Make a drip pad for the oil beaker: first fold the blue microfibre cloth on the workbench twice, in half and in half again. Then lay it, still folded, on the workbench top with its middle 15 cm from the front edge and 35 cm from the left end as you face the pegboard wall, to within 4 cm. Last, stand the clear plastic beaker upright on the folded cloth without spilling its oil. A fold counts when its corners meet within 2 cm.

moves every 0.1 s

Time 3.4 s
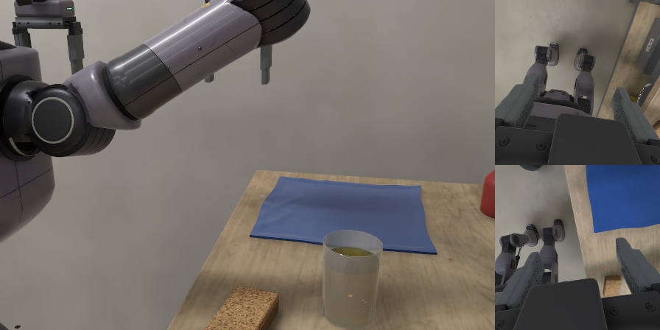C518 R498544489501600501598499479094e508507420 L410541499500600499598500479094e338499502

hold
R500502500 L500502500
R500508500e500508500 L500508500e500508500
R500516500e500517500 L500516500e500517500
R500523500e500522500 L500523500e500522500
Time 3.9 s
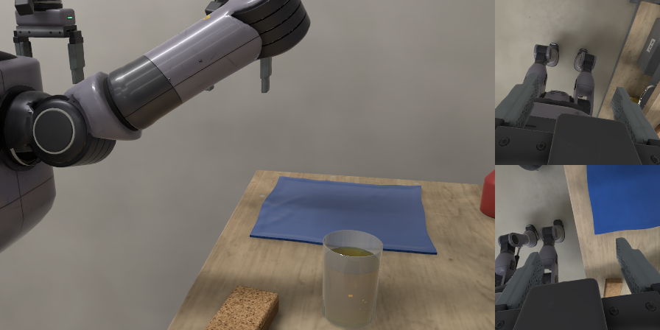C518 R498549489501600500598500479094e508511420 L410547499500600499598500479094e338503502

R500527500e501524499 L500527500e499523501
R500525500e501523499 L500525500e499523501
R500522500e500522500 L500522500e500522501
R500521500e500521500 L500521500e500521500
R500520500e500520500 L500520500e500520500
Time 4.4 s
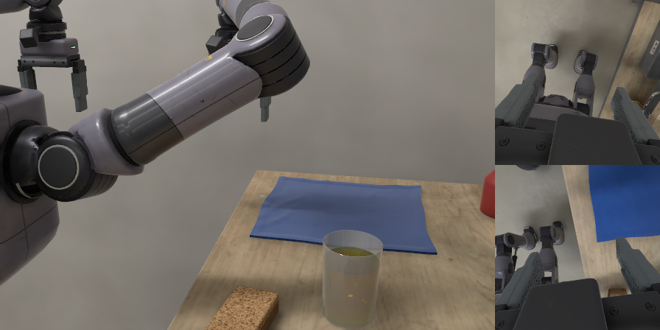C518 R498561489501600500598499479094e508524420 L410559499500600499598500479094e338515502

R500519500e500519500 L500519500e500520500
R500517500e500519500 L500517500e500519499
R500513500e498517501 L500513500e501518498
R500507500e498510501 L500507500e501510498
R500501500
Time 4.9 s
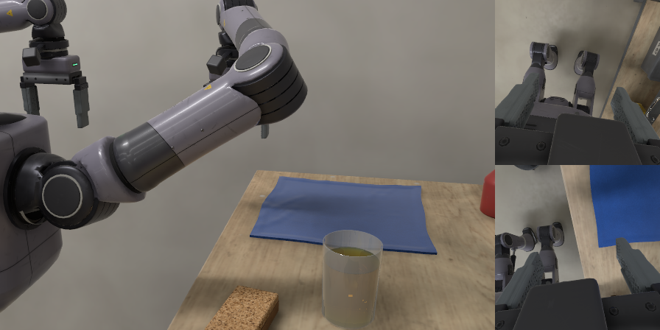C518 R498569489501600500598499479094e508533420 L410566499500600499598500479094e339525502

hold
hold
hold
R505505509501504499494
R511510520502508498484
R516514529503512497500
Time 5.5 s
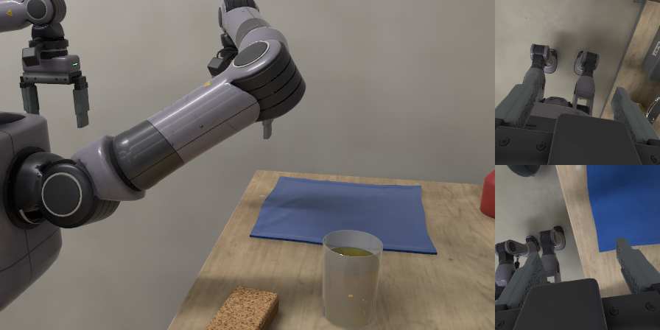C518 R500571493502600502596498473094e507531422 L410567499500600499598500479094e338524502

R519516535503515497473
R521517538504516496500
R522518540504516496490
R522518539504516496500
R522519540505517496489
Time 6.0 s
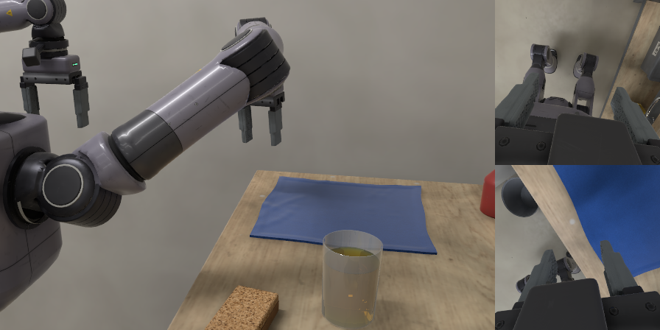C518 R511579511509599506586495449057e503529438 L410567499500600499598500479094e338524502

R522518539505517496500
R522518538504517496492
R520521536504516496500
R517525534504516496500
R512527528504515496500
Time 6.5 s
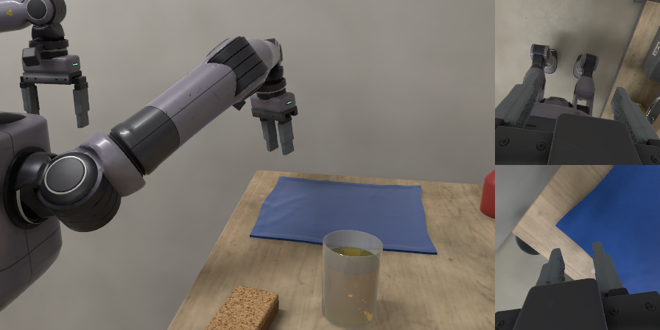C518 R523589531519598508566493425038e496534458 L410567499500600499598500479094e338524502

R508527522504513496500
R505523516503510497500
R503518511502508498500
R501510506
R500503502501501499500
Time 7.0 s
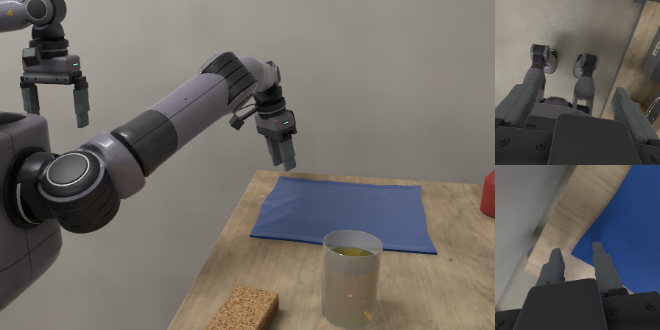C518 R526601541526596509549495413038e493541467 L410567499500600499598500479094e338524502

hold
hold
R500507500
R500513500
R500517499
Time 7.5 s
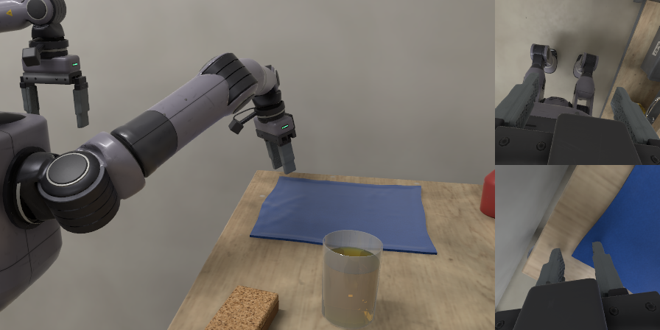C518 R526603541527596509549495413038e493541467 L410567499500600499598500479094e338524502

R500516499
R500513500
R500510500
hold
hold
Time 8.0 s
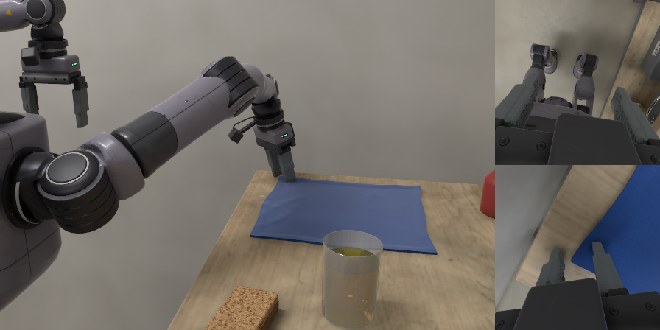C518 R526608541527596510549495413038e494543467 L410566499500600499598499479094e338524502

R501506498500500501490
R502504496500500501480
R503504495
R503504496500500501483
R502504496
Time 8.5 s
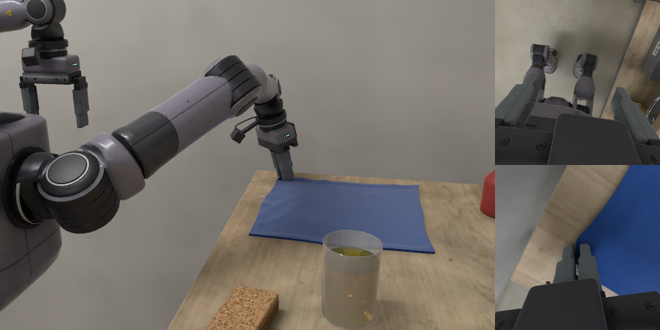C518 R527608539527596509549495413008e495542466 L410567499500600499598500479094e338524502

R502504497500500500495
R502504497
R501503497500501501500e504502497
R500497492500505501500e505498493
R499488486500509500500
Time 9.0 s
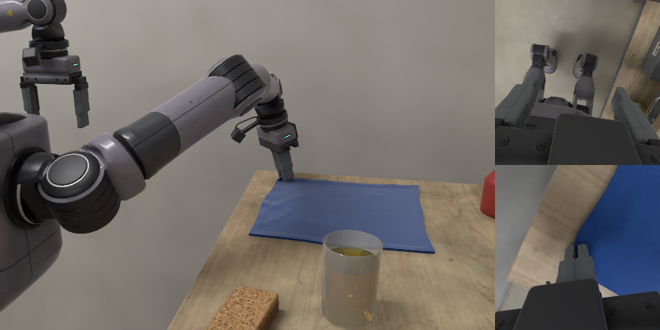C518 R527607537527596509545496411003e496541463 L410567499500600499598500479094e338524502

R497477482500513500500
R495471478500516501500
R495471475501518501500e507485478
R494473473501518500500e508487476 L500500500
R493476471500518500500e506487476
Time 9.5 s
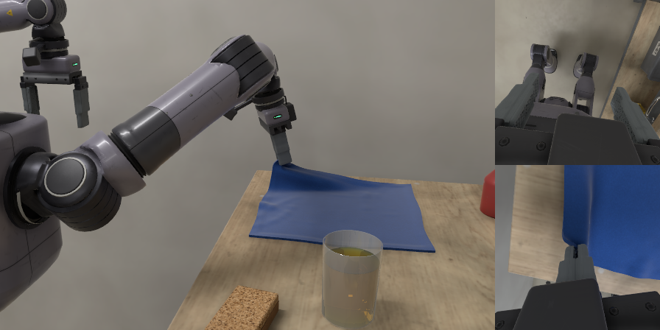C518 R524593524528596503516498401003e499532453 L410567499500600499598500479094e338524502

R493479469500518501500e504487476
R493483467500518501500
R492486466500517501500
R492489466501517500500
R492493465501518500500
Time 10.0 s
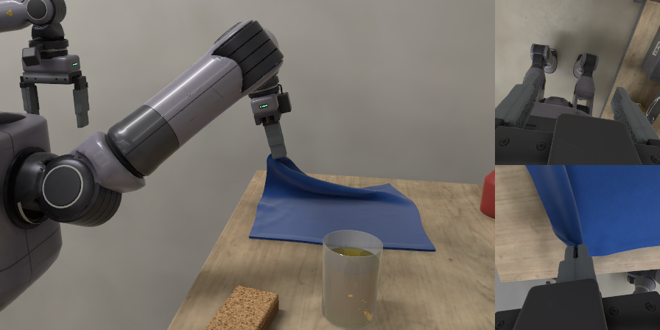C518 R520585505526596496483501401003e501526438 L410566499500600499598500479094e338524502

R492498465501518500500
R492502467502517499500
R492506468502517499500
R492509467502518499500
R492512468503518498500
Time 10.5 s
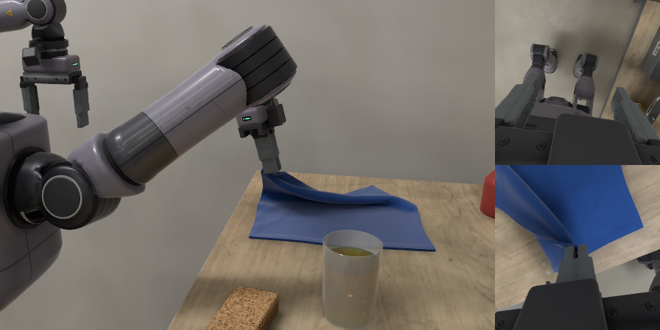C518 R515588487526596492452506413003e504527421 L410567499500600499598500479094e338524502

R492514470503517498500
R492518472502517499500
R493521474502518499500
R494521477502517498500
R494520480502515498500
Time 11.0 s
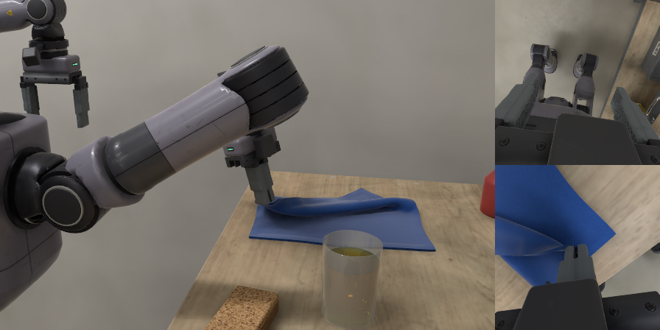C518 R511598473526596489427512432003e507532409 L410566499500600499598500479094e338524502

R495517485502511499500
R497513489501508500500
R498506495
R499501499500501500500
hold
hold
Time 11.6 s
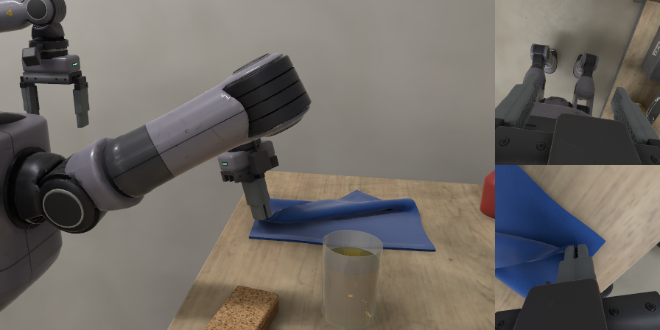C518 R510603469525596488421514440003e507534406 L410566499500600499598500479094e338524502

hold
R498504497
R497507494
R497508493
R497506495500501500522
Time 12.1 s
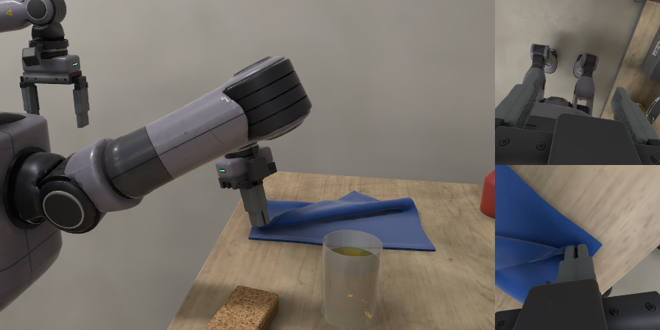C518 R509605467525596488421513440003e507534405 L410566499500600499598500479094e338524502

R498504497
R499501499500500500500
R500500500
hold
hold
R500498500
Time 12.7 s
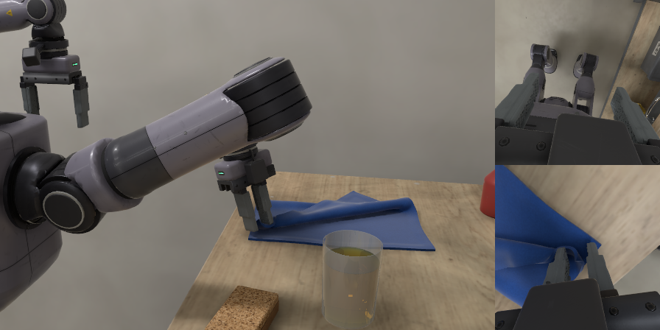C518 R508606466525596488421514440025e507535404 L410567499500600499598500479094e338524502

R500488500499496499500
R501476500498491499500
R505469503496486498500
R511468509495483498503
R520479518495482498500
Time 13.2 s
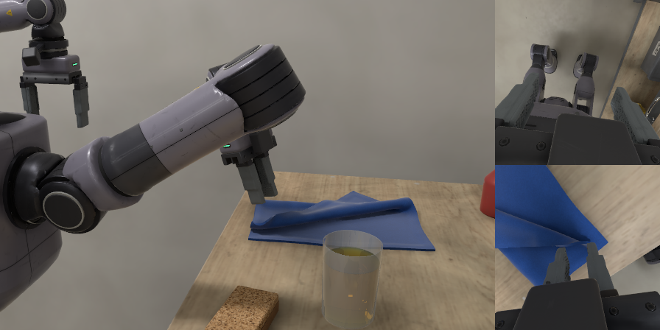C518 R512592469531595489437511423025e505531404 L410566499500600499598500479094e338524502

R530492526496483498504
R535499531495483498500
R537501533495482497500
R537501534496482497500
R537501534496482498504
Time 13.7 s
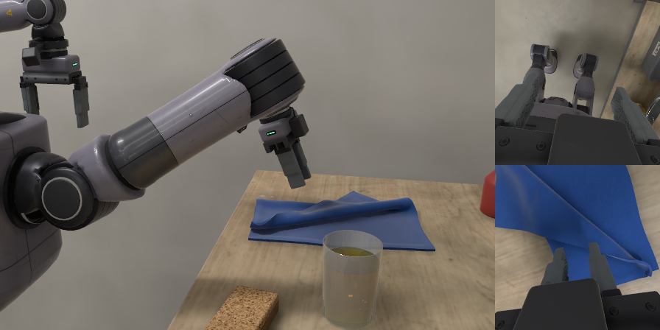C518 R531591486538592491466505406033e507530418 L410566499500600499598500479094e338524502

R537502534496482497500
R538502534497482497500
R538501534497482497500
R538501534496481497504
R536503534496482497500
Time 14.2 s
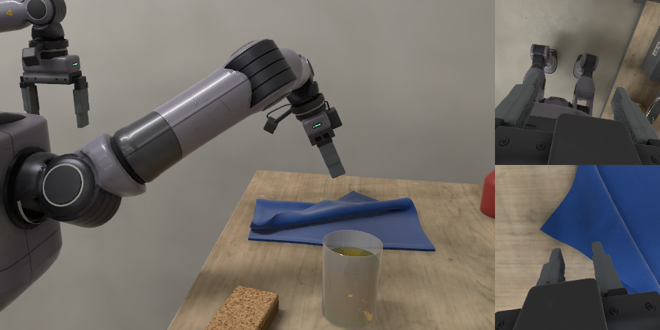C518 R552592504544590497499497400037e506532436 L410567499500600499598500479094e338524502

R535505533496482498500
R532512527497483498500
R527518521498485497500
R520519514498488497500
R513516510498491498500
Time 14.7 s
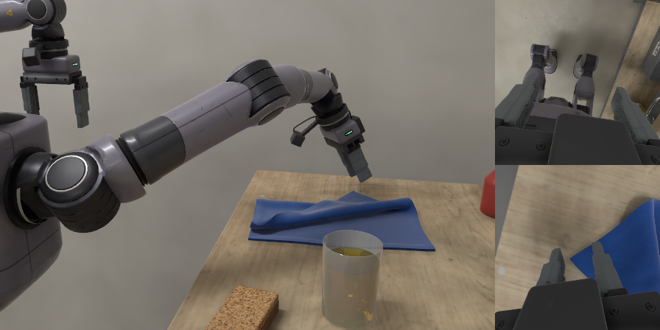C518 R566599515547588503526489404037e505541450 L410567499500600499598500479094e338524502

R507509505
R502503502
hold
hold
R498510499500503503500
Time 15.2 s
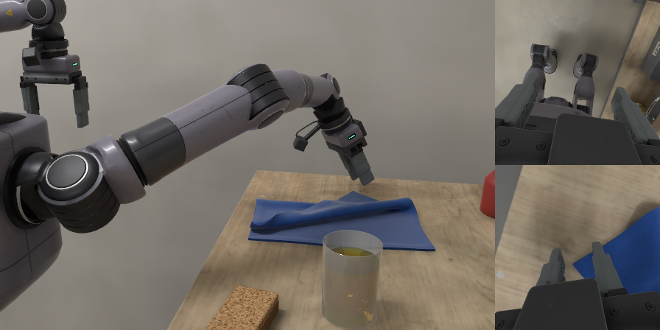C518 R567601516547588504527489404037e505543452 L410566499500600499598500479094e338524502

R496520497499505507500
R496521498499506507500
R497515498499505506491
R499508497
R500507495499501502481
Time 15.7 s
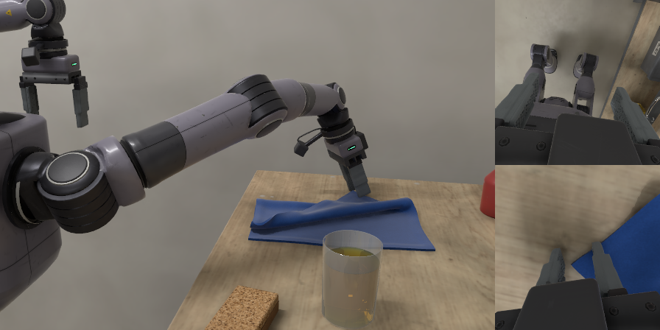C518 R565608516539592500521492403026e505548456 L410566499500600499598500479094e338524502

R500506493
R502506493499500500491
R503506493
R502506494499500500495
hold
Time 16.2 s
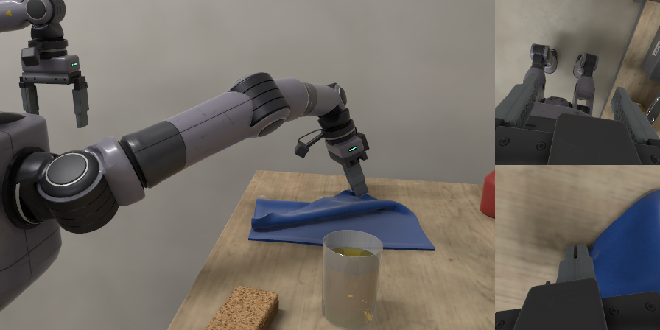C518 R565608513539592500521491403003e506547453 L410567499500600499598499479094e338524502

hold
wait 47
R502505496499500501500
R502499491499500502500
R503491485499500502500
R504481479499500503500
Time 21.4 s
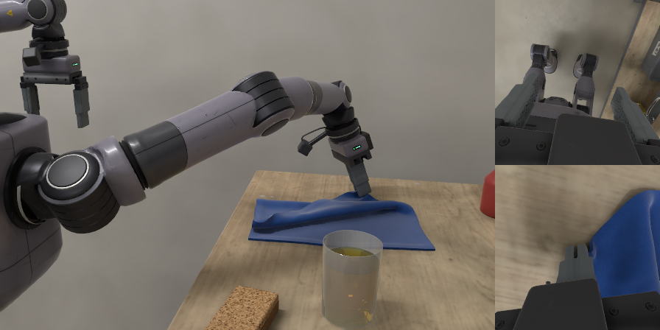C518 R566606510537593499521490403003e507546450 L410567499500600499598500479094e338524502

R504473474500500503500
R505474470499500504500
R507478467499500504500
R509483465499500504500
R510489463499500504500
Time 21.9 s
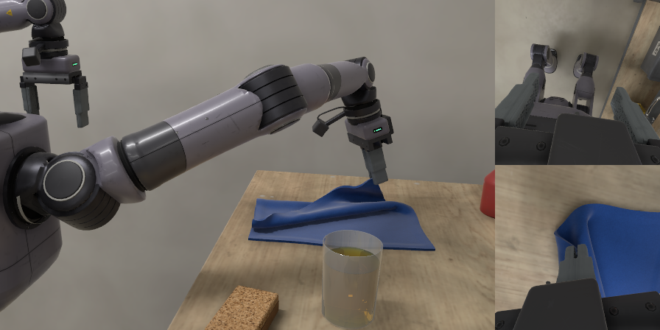C518 R569594493531595498521491403003e510541436 L410566499500600499598500479094e338524502

R512495462499500504500e509508473
R513501462499500504500
R513508463499500505500
R513512464499500504500
R513516465499501503500
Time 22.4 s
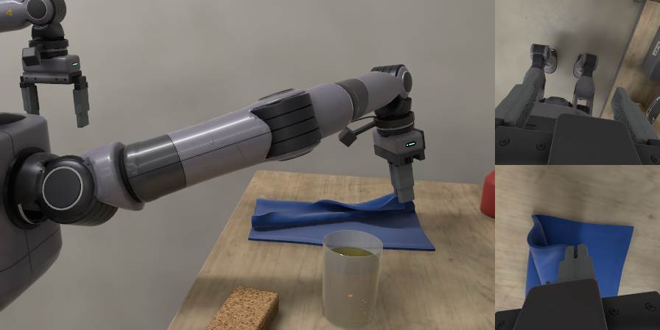C518 R576595472523597497522491403003e514547422 L410566499500600499598500479094e338524502

R513518467499501502500
R511518472
R508516478
R505513485500500500500
R504510490
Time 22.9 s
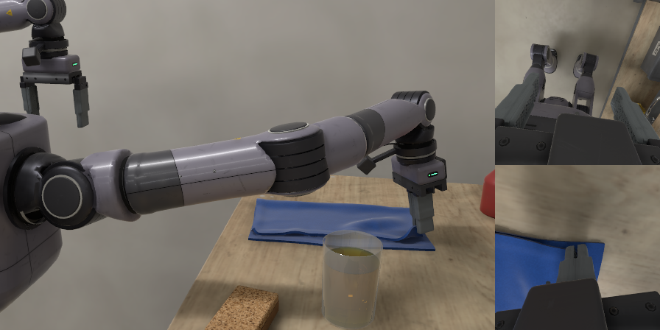C518 R581604459520598496522491403003e516556412 L410566499500600499598500479094e338524502

R502505495
hold
hold
R500494498
R500490497
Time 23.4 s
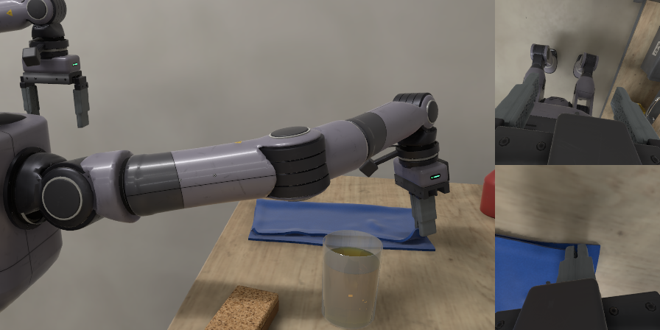C518 R581604457520598496521491403003e516557411 L410567499500600499598500479094e338524502

R500494495
R500501494
R501506494
R500507496
R500505498
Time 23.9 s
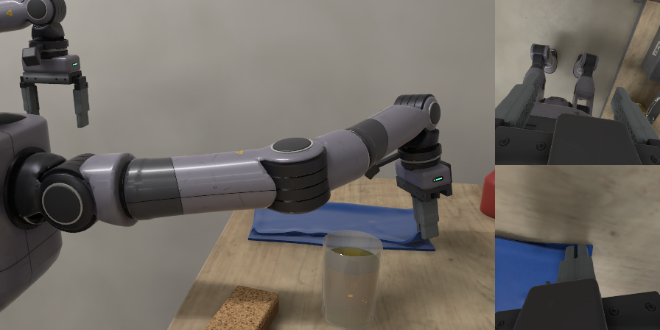C518 R581605454520598496521491403003e517561409 L410566499500600499598500479094e338524502

hold
hold
hold
R500500500500500500522
hold
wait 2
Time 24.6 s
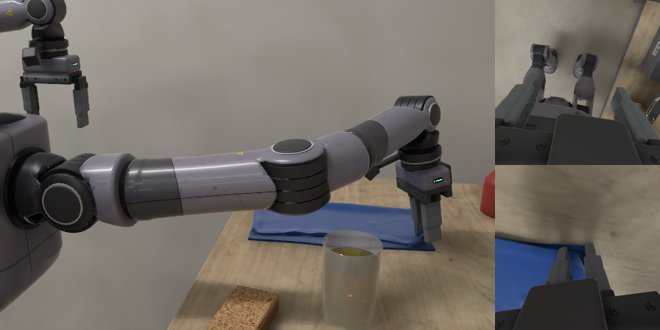C518 R581606454520598496521491403025e517561409 L410567499500600499598500479094e338524502

hold
hold
R500494500
R500483500
R496472501500501500500
R490466502500503500500
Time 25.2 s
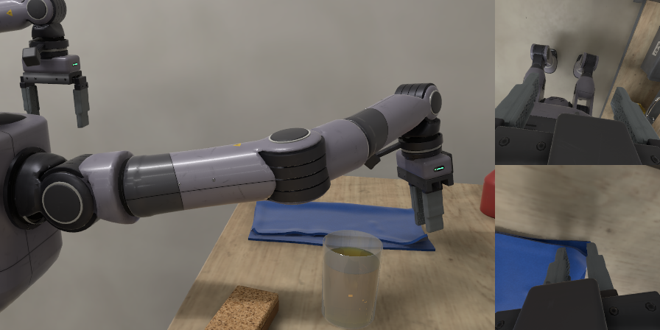C518 R581599454520598495521491403025e516556410 L410567499500600499598500479094e338524502

R481471503501507501500e498496494
R471483503502513502500e500507489
R464494505502516502503e499507485
R460499506502517502500e496496483
R458500506502518503500e493484483
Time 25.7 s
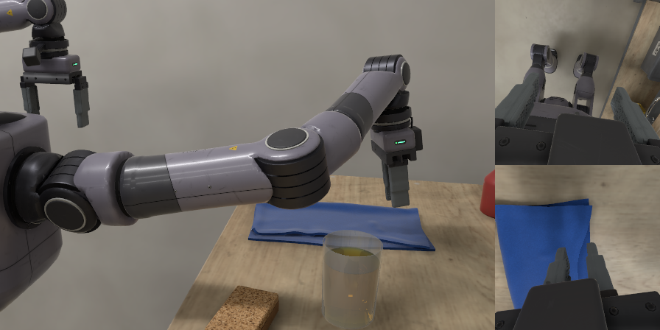C518 R565590457517598495498495400025e515556404 L410567499500600499598500479094e338524502

R457501505502519504500e491479484
R458501504502518503500e492483486
R459501505502518503500e493490488
R459501506503518503500
R459501506503518503500
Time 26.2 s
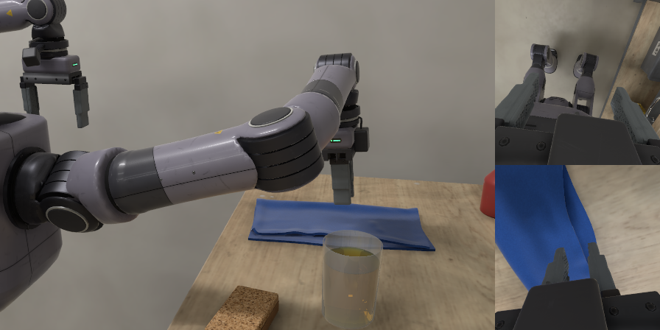C518 R543591460511599495465499406028e511548397 L410567499500600499598500479094e338524502

R458501506503518503500
R459502506502518503503
R460505506502518503500
R461509507503518503500
R464513507503517503500
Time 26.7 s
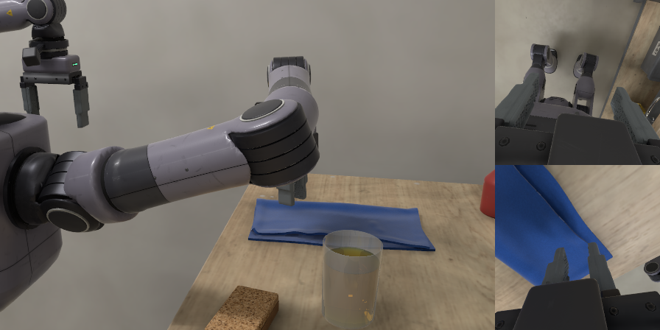C518 R523592463506600497438502422028e509545394 L410567499500600499598500479094e338524502

R467515507502516503500
R471514506502514503500
R477511505502511502500
R486507503501507501500
hold
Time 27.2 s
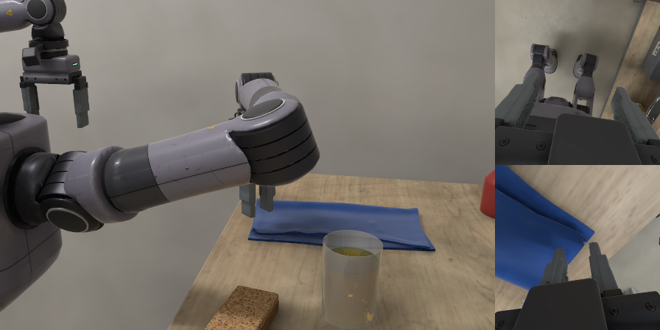C518 R507599467502600501420502441031e509545395 L410566499500600499598500479094e338524502

R499501500501501500500
R500500500
R500499500500500500500
hold
hold
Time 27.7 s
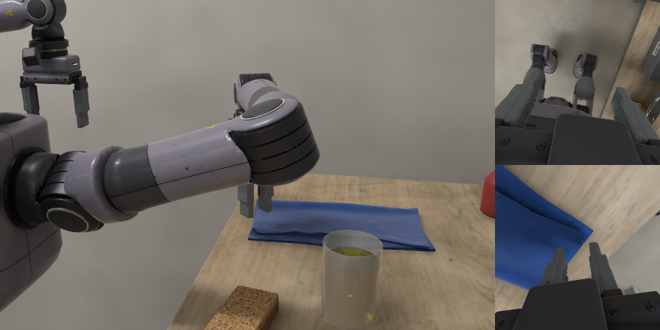C518 R507599467501600501419502441031e509545394 L410567499500600499598500479094e338524502

R500507500
R501514500
R501516499
R500515499
R500512499
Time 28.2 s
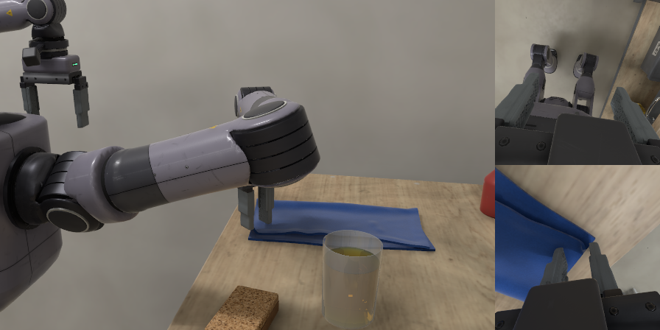C518 R507606467502600501419502441031e509546394 L410566499500600499598500479094e338524502

R500510500500500500488
R502505501
R504501502500500500478
R504500503
R504501503
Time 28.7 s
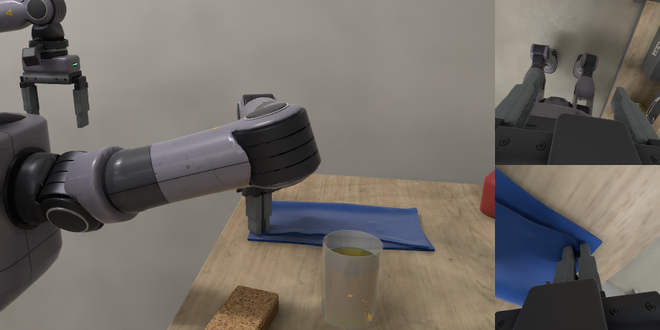C518 R508608467502600501419502441007e510546395 L410567499500600499598500479094e338524502

hold
R501500501
R500500500500500500495
hold
R500499500
